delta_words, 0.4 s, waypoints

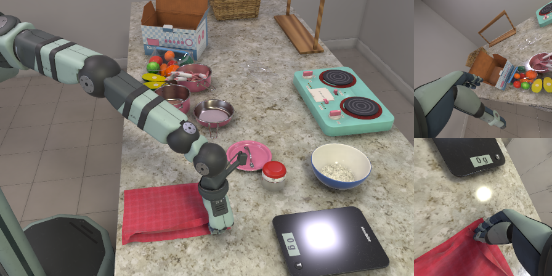R 9 724 589, -14 87 47, 32 49 -81, 0, tips 12 34 106, 18 44 106, 3 43 106, -11 44 102. L -364 296 1271, 0 100 0, -61 0 -79, 81, tips 13 10 103, 18 -89 104, 3 -89 105, -11 -90 102. Camera 741, -2 63 78, 100 3 0

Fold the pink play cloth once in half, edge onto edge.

R right 2 up 1 near 11 tipnear 11 ccw 1 tipright 1 open 25t500486499i500514500m500515500r501515499 L right 0 tipaway 0
